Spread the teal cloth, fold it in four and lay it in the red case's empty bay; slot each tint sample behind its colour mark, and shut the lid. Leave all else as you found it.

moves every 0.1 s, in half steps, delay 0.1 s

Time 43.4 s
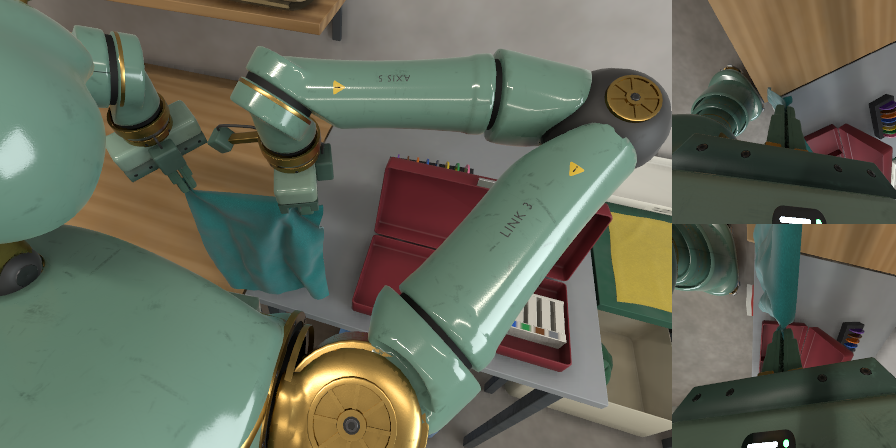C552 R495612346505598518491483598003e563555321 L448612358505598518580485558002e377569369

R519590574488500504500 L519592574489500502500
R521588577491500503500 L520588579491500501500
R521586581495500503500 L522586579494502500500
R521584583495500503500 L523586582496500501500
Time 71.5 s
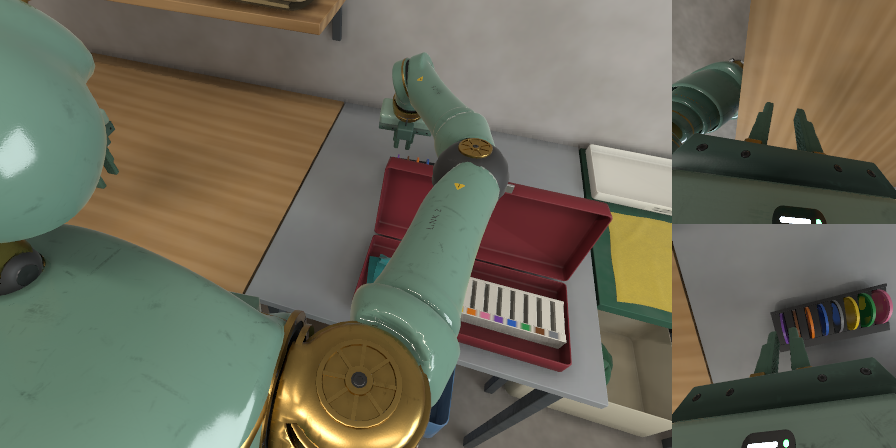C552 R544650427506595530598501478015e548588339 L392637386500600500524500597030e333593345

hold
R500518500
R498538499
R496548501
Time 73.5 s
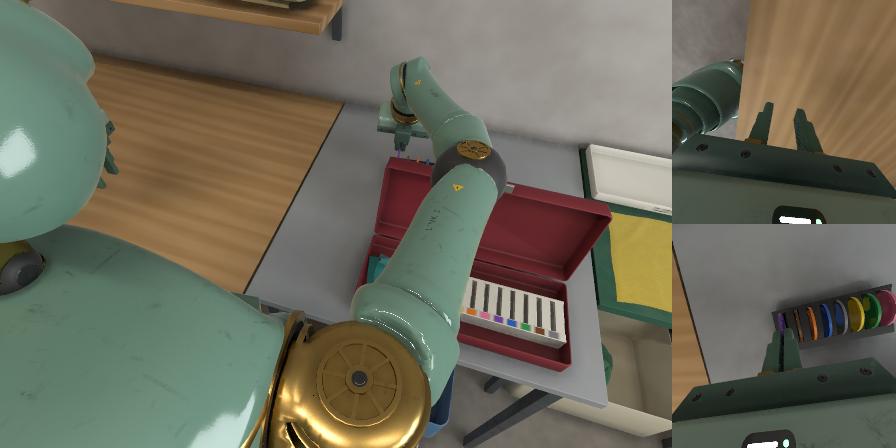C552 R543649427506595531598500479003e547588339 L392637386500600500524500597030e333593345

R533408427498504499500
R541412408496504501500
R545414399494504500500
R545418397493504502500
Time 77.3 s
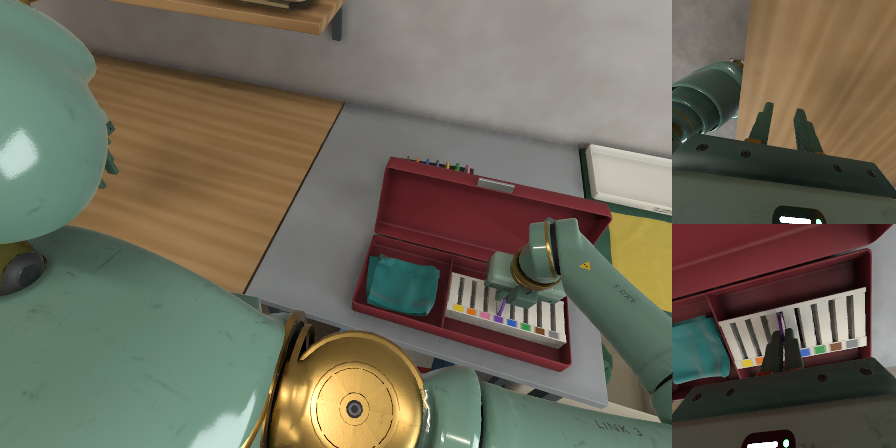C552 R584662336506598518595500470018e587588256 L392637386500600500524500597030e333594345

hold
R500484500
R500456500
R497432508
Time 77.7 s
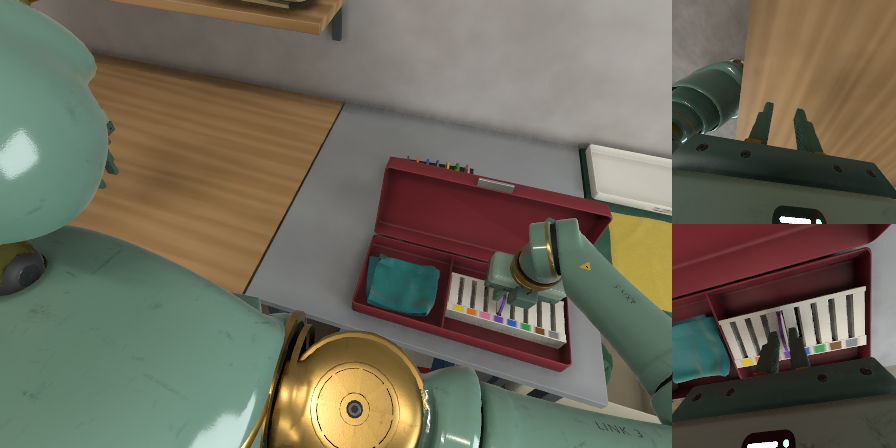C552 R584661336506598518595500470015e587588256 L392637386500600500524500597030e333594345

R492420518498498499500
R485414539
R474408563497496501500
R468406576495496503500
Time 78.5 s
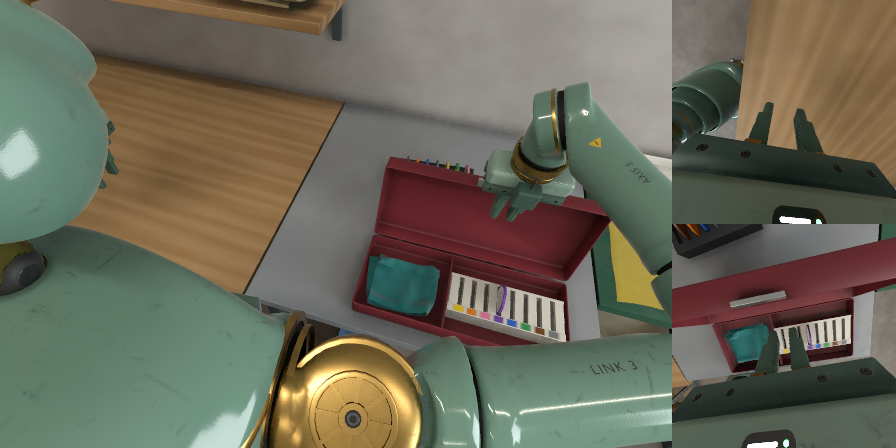C552 R575624358505599516597500474015e587576279 L392637386500600500524500597030e333593345

R462482607505496497500
R460508613507494498500
R460530613509496497500
R461550609511498498500
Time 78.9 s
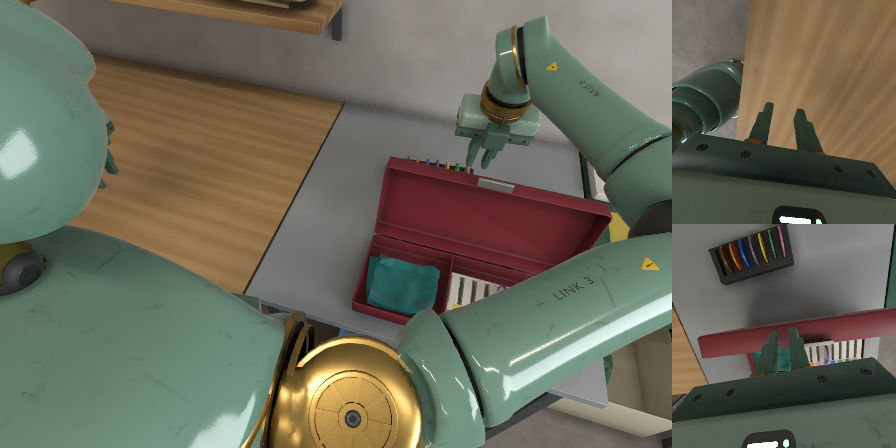C552 R566619381505598518598499478015e580568301 L392637386500600500524500597030e333593345

R461566603511498499500
R462578599511498499500
R463582597511500499500
R465578592509500499500
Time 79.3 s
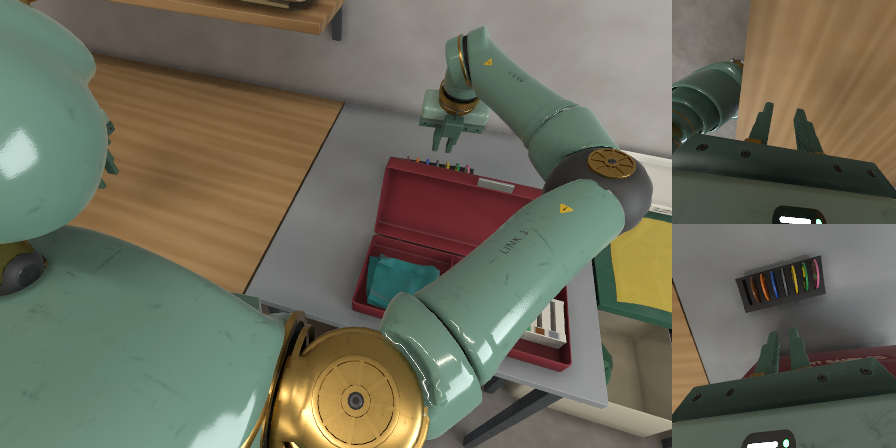C552 R558632405505597524598500480015e569574321 L392637386500600500524500597030e333593345

R468570582509500497500
R476556566
R485540545507500498500
R491524527
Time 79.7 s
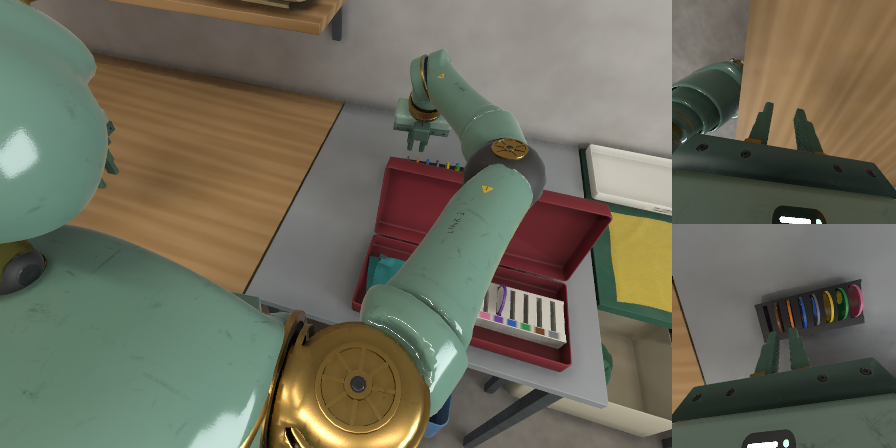C552 R550647422506596528598500479015e554585336 L392637386500600500524500597030e333593345

R499512510
hold
hold
hold
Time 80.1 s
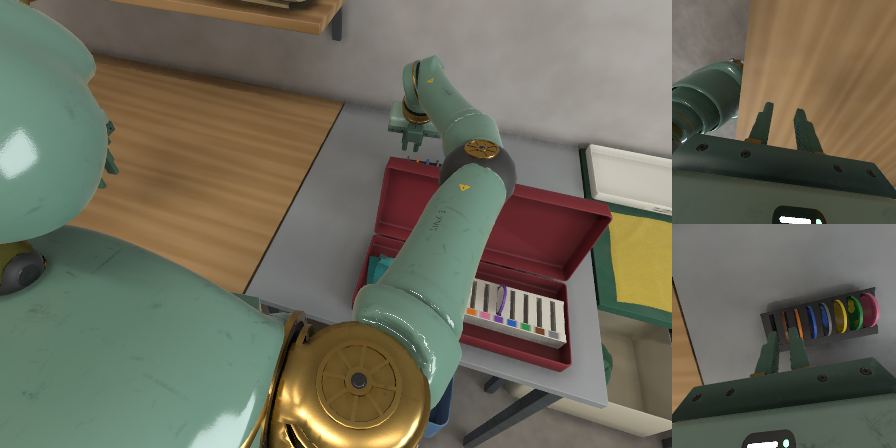C552 R549650426506595530598500479015e550587338 L392637386500600500524500597030e333593345

hold
hold
R500516500
R500536500
R500546500502498501500
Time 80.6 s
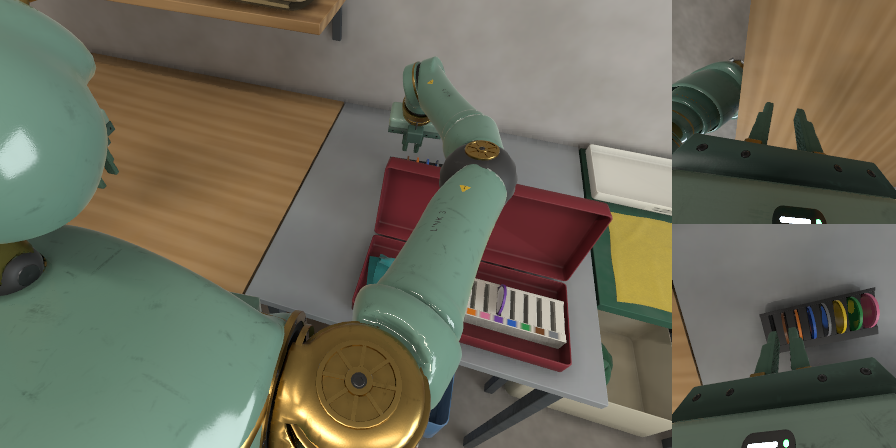C552 R549652426507595530598500479015e549588338 L392637386500600500524500597030e333593345

R501546498
R501536498
R501526498
R501512498
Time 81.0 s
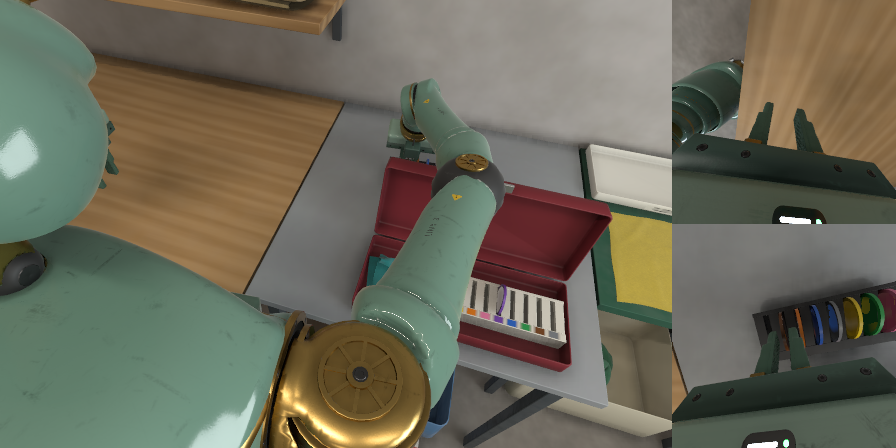C552 R549662426506595530598500480015e548594339 L392637386500600500524500597030e333593345

hold
R500498500
hold
hold
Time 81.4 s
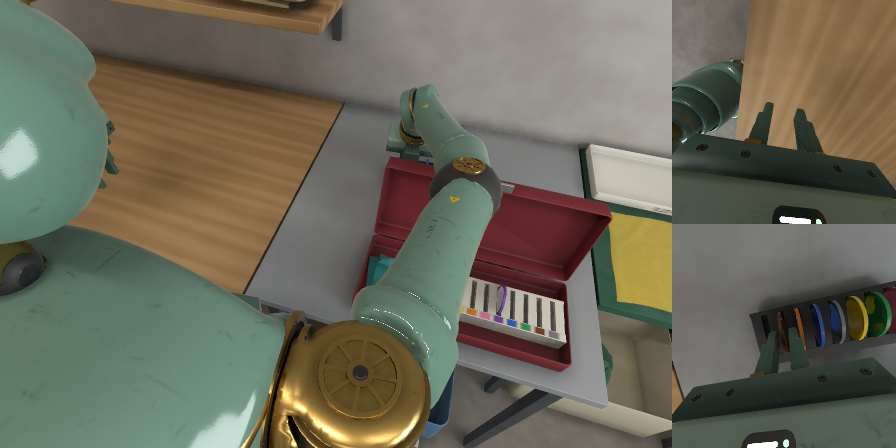C552 R549663426506595531598500480015e548595338 L392637386500600500524500597030e333593345

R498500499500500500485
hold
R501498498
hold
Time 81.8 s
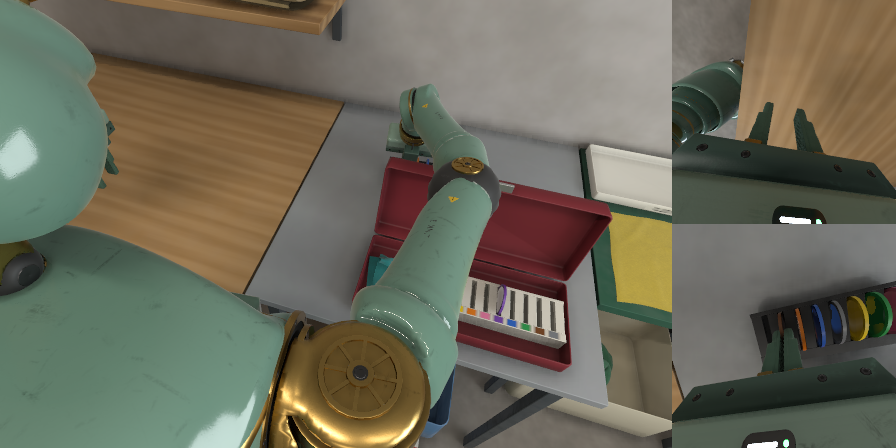C552 R549664426506595531598500480003e547595339 L392637386500600500524500597030e333593345

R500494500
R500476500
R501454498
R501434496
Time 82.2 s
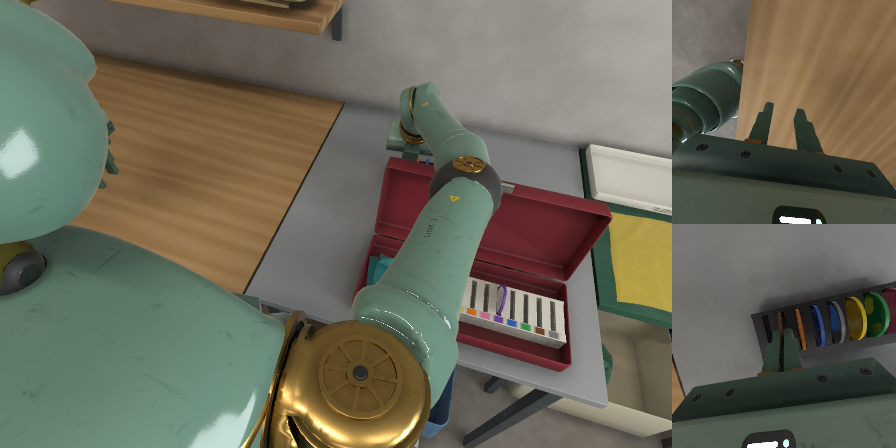C552 R549661426506595531598500480003e548594338 L392637386500600500524500597030e333593345

R502420494
R510412476
R525412451498502499500
R538414426499504502500
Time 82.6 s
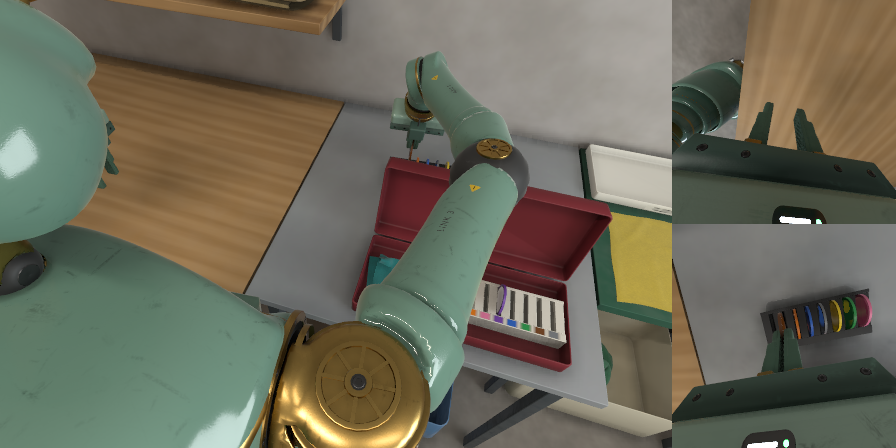C552 R550645424507595531598500480003e554584335 L392637386500600500524500597030e333593345

R545420412499504502500
R549424405497504501500
R550424403498504499500
R550424403498504499500
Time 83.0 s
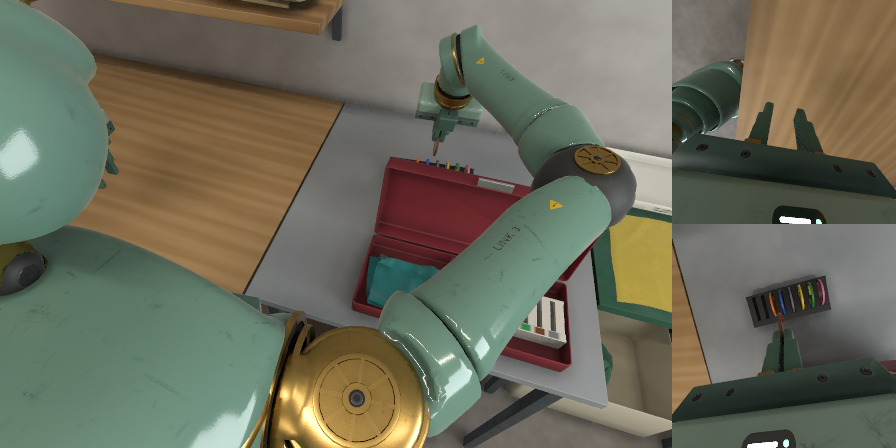C552 R559627407507595531597500477003e571573319 L392637386500600500524500597030e333593345

R548426400497504501500
R547438398495504503500
R547454391491502503500
R545474384486502504500
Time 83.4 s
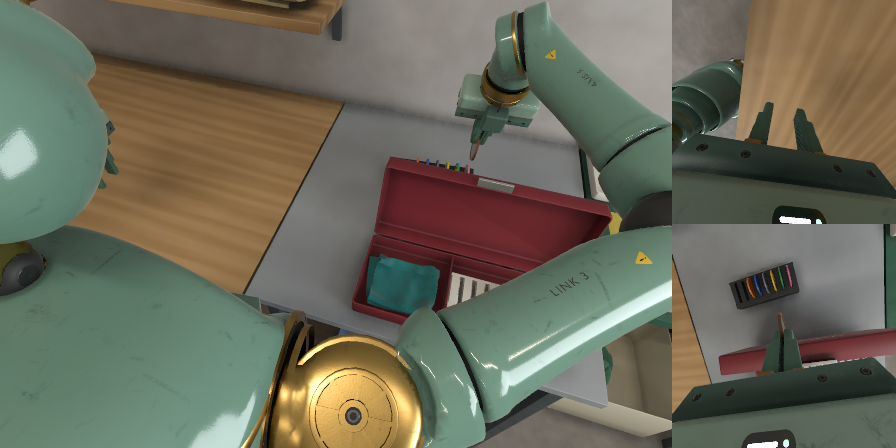C552 R570611385508595531597500474003e581568298 L392637386500600500524500597030e333593345

R543494379484500505500
R543518384485500506500
R543542392488502504500
R547564406
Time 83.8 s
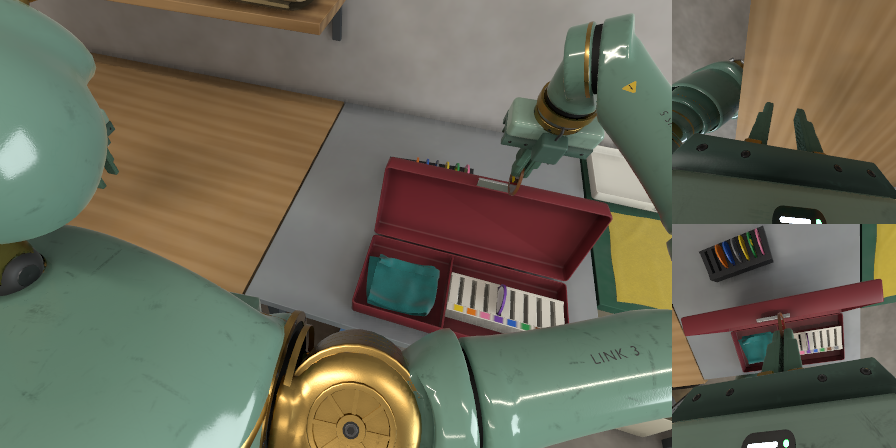C552 R579609360505597522597501474003e587573278 L392637386500600500524500597030e333593345

R547582417496502501500
R548592419
R550592422498504499500e485554419
R545586429e482550428
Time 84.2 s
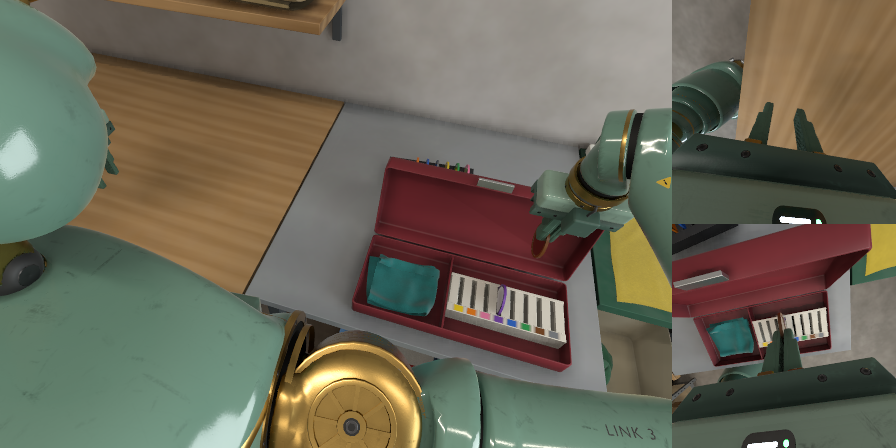C552 R590626341504598519596501473003e587585259 L392637386500600500524500597030e333593345

R537574441501502498500e481540443
R527554456501502498500e484526459
R518534470
R510516484
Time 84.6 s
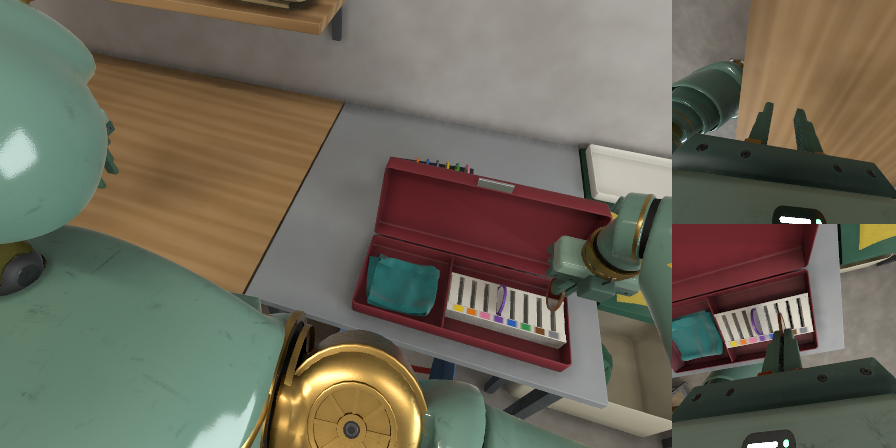C552 R598643328505598518596501471003e584594246 L392637386500600500524499597030e333593345

R503506492
hold
hold
hold
R504518512
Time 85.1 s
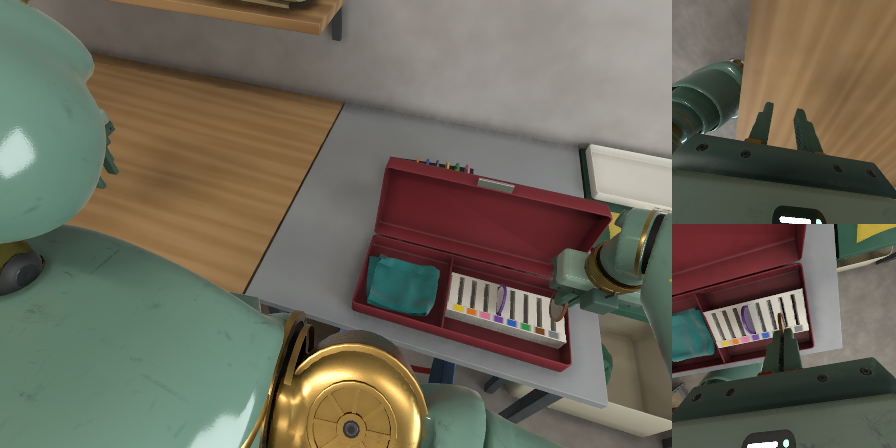C552 R599645325505598518596500471003e583595244 L392637386500600500524500597030e333593345

R508538522
R506544521
R504542514
R502540507
